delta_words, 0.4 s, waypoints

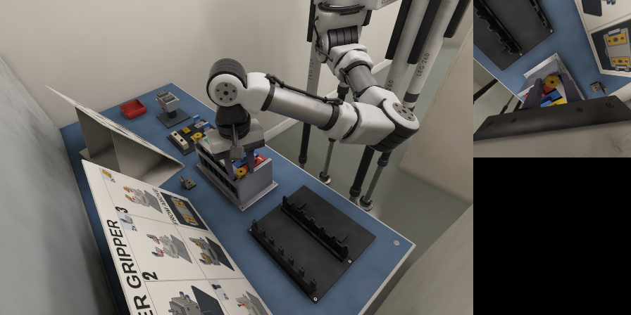R -38 404 382, 0 100 0, -95 0 -30, 37. Base. Camera 535, -8 68 73, 99 12 0

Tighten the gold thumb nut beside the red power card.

R right 0 ccw 29 B500500500
